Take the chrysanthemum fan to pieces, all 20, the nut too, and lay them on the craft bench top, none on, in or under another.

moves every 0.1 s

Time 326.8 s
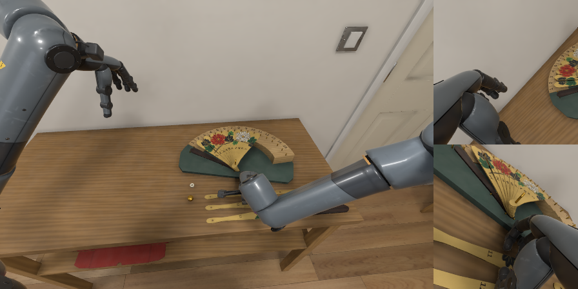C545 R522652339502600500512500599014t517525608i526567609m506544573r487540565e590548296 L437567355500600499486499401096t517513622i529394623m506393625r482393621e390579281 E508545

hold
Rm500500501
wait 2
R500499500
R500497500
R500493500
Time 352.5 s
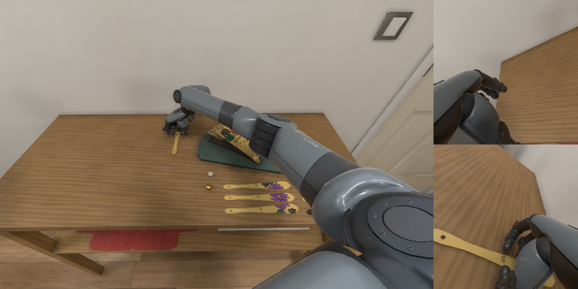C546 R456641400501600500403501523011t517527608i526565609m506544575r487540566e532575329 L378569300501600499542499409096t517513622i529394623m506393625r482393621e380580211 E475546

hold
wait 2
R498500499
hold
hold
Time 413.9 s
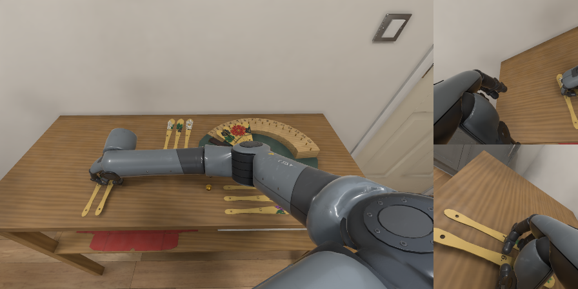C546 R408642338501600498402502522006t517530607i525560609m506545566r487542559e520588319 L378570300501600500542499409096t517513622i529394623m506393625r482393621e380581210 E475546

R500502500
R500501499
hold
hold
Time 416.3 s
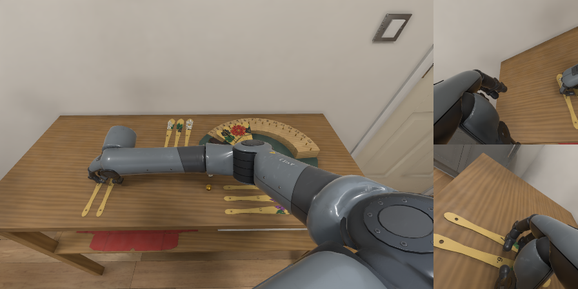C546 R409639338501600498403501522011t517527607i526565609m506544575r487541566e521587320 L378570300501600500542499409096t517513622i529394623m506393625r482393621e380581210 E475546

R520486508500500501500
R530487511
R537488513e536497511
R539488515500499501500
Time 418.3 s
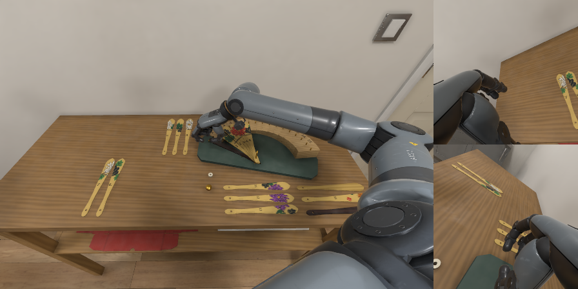C546 R493622371494600500402494518011t517527607i526565609m506544575r487541566e591570316 L378570300501600500542499409096t517513622i529394623m506393625r482393621e380581211 E475546

R543500516500499501500e517487490
R543500516
R543500516
R543500516500499500500
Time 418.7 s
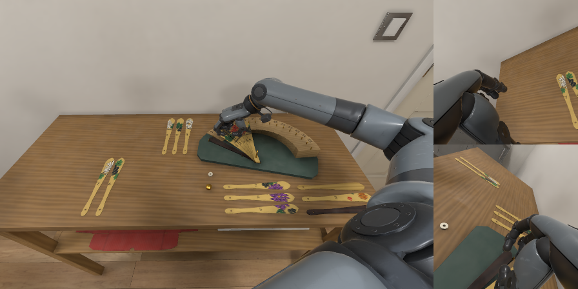C546 R512621378493600501402493517011t517527607i526565609m506544575r487541566e598565312 L378569300501600500542499409096t517513622i529394623m506393625r482393621e380580211 E475546

R542501515501499501500
R539502515
R532504512
R523506509
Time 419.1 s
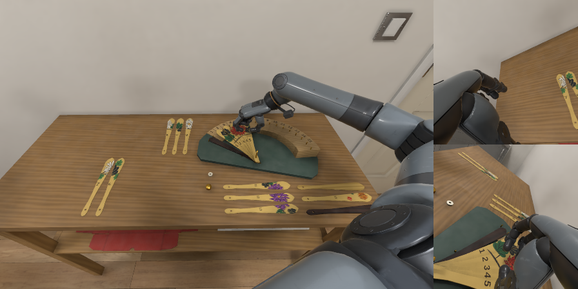C546 R528622384491600502402491516011t517527607i526565609m506544575r487541566e600564309 L378569300501600500542499409096t517513622i529394623m506393625r482393621e380580211 E475546

R514510505500499500500
R506513502
R501515500
R500515500
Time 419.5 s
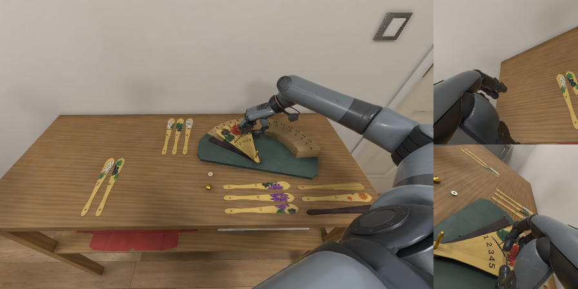C546 R532627386491600501402491515011t517527607i526565609m506544575r487541566e600567309 L378569300501600500542499409096t517513622i529394623m506393625r482393621e380580211 E475546

R500514499e498503501
R500512500
R501509500500501500500
R501508500
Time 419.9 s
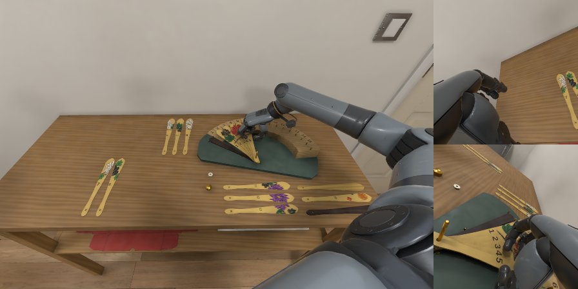C546 R532633386491600501402491515011t517527607i526565609m506544575r487541566e599569309 L378569300501600500542499409096t517513622i529394623m506393625r482393621e380580211 E475546

R500506500
R499504500
R500503499
hold
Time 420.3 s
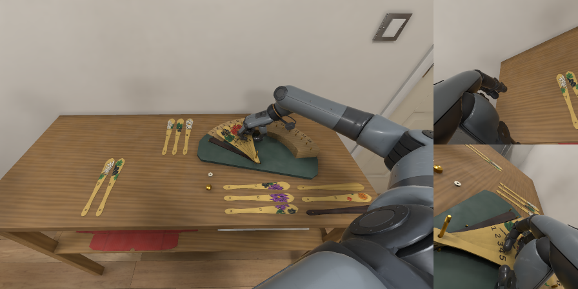C546 R532635386491600501402491516011t517527607i526565609m506544575r487541566e599570309 L378569300501600499542499409096t517513622i529394623m506393625r482393621e380580211 E475546

R500501500
hold
R500501500
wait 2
Rt500505500i500496500
hold
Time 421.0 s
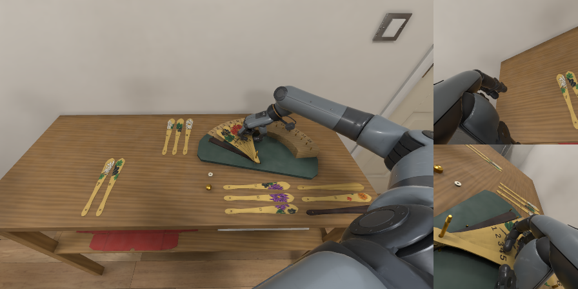C546 R532635386491600501402491516008t517530607i525563608m506544575r487541566e599570309 L378569300501600500542499409096t517513622i529394623m506393625r482393621e380580211 E475546

Ri500496500
Rt500497500i500496501
Rt500498500i500499500
Rt500501499i500498499m500500497r500500498
Rr500500497
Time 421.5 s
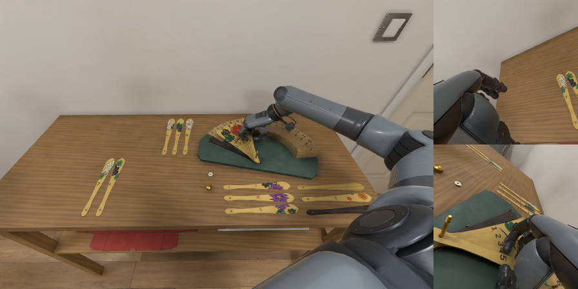C546 R532635386491600501402491516007t517529607i525561608m506544574r487541566e599570309 L378569300501600500542499409096t517513622i529394623m506393625r482393621e380580211 E475546

Rt500504499i500497499m500500497
Rm500500497r500500497
Rm500500497r500500497
Rm500500497
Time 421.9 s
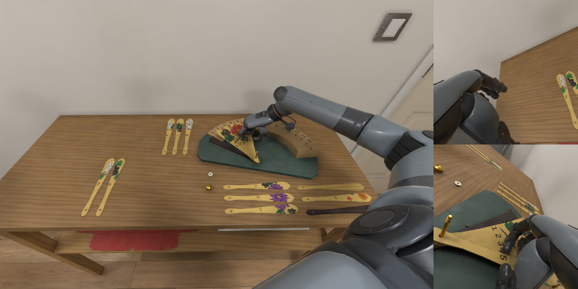C546 R532635386491600501402491516006t517530607i525561609m506544570r487541562e599570309 L378569300501600500542499409096t517513622i529394623m506393625r482393621e380580211 E475546

R500501500500500499500m500500497r500501497
R500500500500500498500
R500499500500500496500
R500497501501500494500
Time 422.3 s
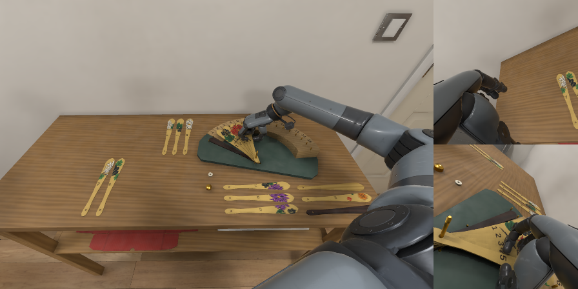C546 R532635386494600501401494516006t517530607i525561609m506544567r487542559e599569309 L378569300501600500542499409096t517513622i529394623m506393625r482393621e380580211 E475546

R499496501501500494500
R499495500
R500494499500500498500
R501494500
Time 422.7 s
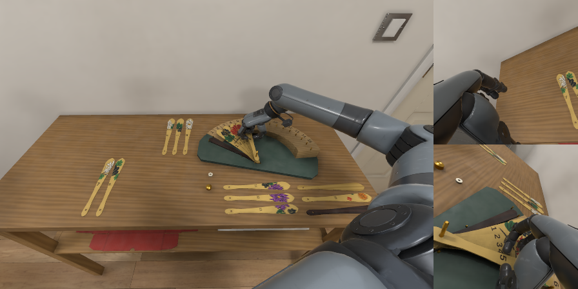C546 R532633386501600502401500516006t517530607i525561609m506544567r487542559e599567310 L378569300501600499542499409096t517513622i529394623m506393625r482393621e380580211 E475546

R500494500
R499495500r500500501
R499495500
R499496500
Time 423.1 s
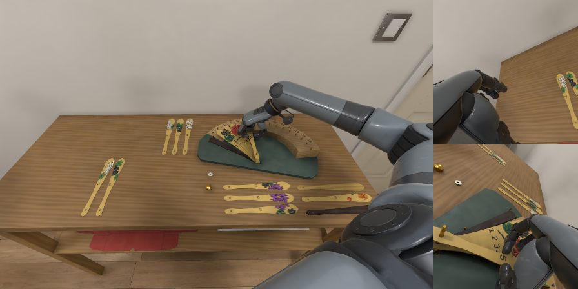C546 R532631386501600502401501516006t517530607i525561609m506544567r487542560e599566310 L378569300501600499542499409096t517513622i529394623m506393625r482393621e380580211 E475546

hold
hold
hold
R500499500
R500497500
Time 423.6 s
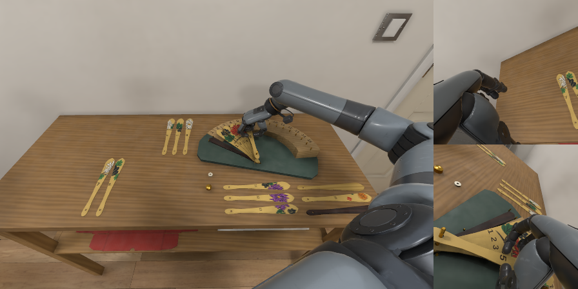C546 R532630386501600502401501516006t517530607i525561609m506544567r487542560e599566310 L378569300501600499542499409096t517513622i529394623m506393625r482393621e380580211 E475546

R500495500
R500495499
R500494499
R500494500
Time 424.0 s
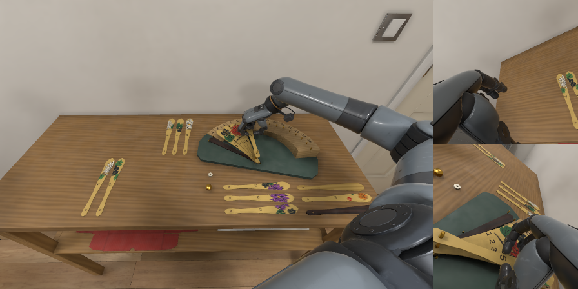C546 R532628386501600502401500516006t517530607i525561609m506544567r487542560e599565310 L378569300501600499542499409096t517513622i529394623m506393625r482393621e380580211 E475546

R500494501
R500494500
R500494500
R500495500
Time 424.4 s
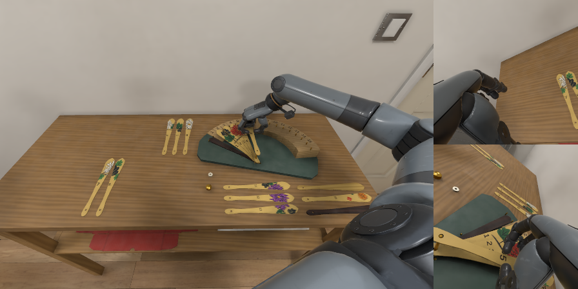C546 R532625386501600502401500516006t517530607i525561609m506544567r487542560e599564310 L378569300501600499542499409096t517513622i529394623m506393625r482393621e380580211 E475546

R501495500
R501494499
R500494499
R500494500
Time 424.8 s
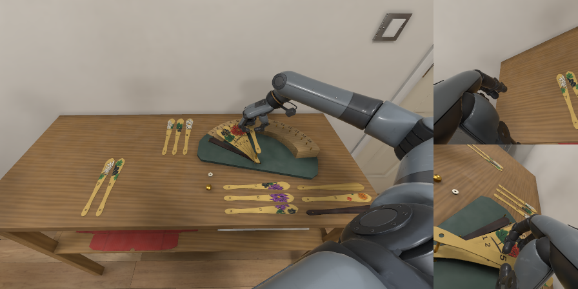C546 R532623386501600502401500516006t517530607i525561609m506544567r487542560e600563310 L378569300501600499542499409096t517513622i529394623m506393625r482393621e380580211 E475546

R500492500
R500492500
R500493500
R500495500
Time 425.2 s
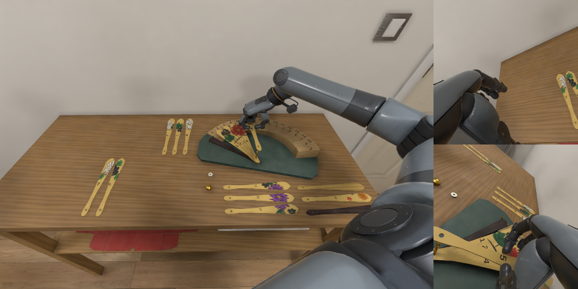C546 R532620386501600502401500516006t517530607i525561609m506544567r487542560e600562310 L378569300501600499542499409096t517513622i529394623m506393625r482393621e380580211 E475546

R500497500
hold
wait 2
R498500499
R494500497t502502499i500496498
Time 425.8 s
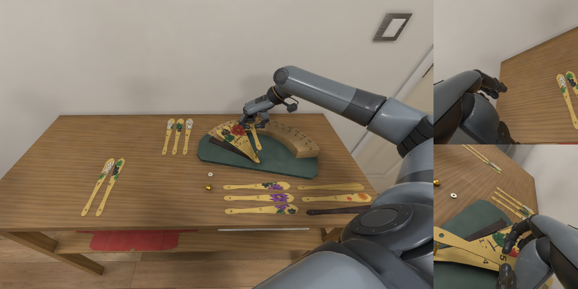C546 R532619386501600502401500516006t517530607i525561609m506544567r487542560e600561310 L378569300501600499542499409096t517513622i529394623m506393625r482393621e380580211 E475546

R488500495
R482500493e498498503
R476500491
R472500489500501500500
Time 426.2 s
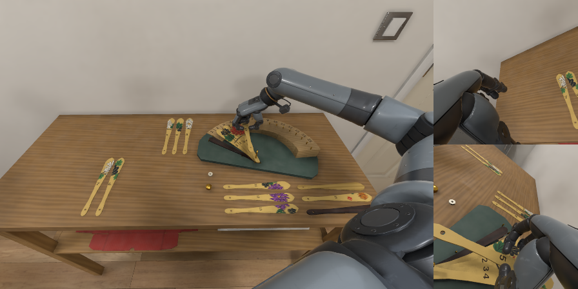C546 R524619383501600502401501516006t518529608i525560608m506544567r487542560e599561311 L378569300501600499542499409096t517513622i529394623m506393625r482393621e380580211 E475546

R468500486
R465499485
R464500485499501500500
R464501485
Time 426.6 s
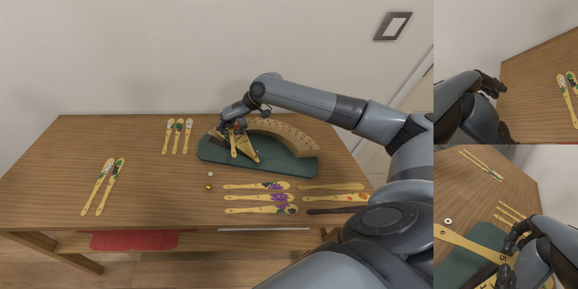C546 R509619376501600501401501517006t518529608i525560608m506544567r487542560e596563314 L378569300501600500542499409096t517513622i529394623m506393625r482393621e380580211 E475546

R465501486
R464500485500501501500
R463500484
R463500484
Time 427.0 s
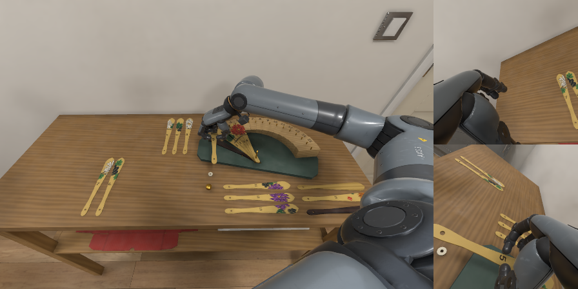C546 R494619370501600501402501518006t518529608i525560608m506544567r487542560e590568317 L378569300501600499542499409096t517513622i529394623m506393625r482393621e380580211 E475546

R463500485500501500500e482507510
R464500485
R464501485
R465503485
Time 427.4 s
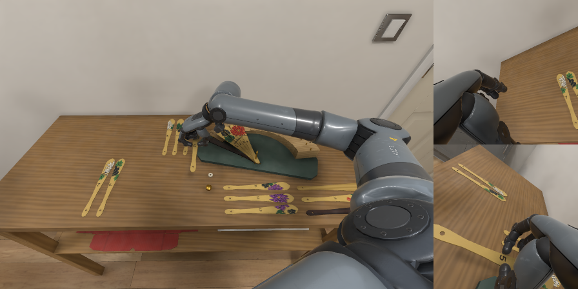C546 R478620363501600500402501519006t518529608i525560608m506544567r487542560e582573322 L378570300501600500542499409096t517513622i529394623m506393625r482393621e380581210 E475546

R466504486500501501500
R467505487
R468507487499501500500
R468507487
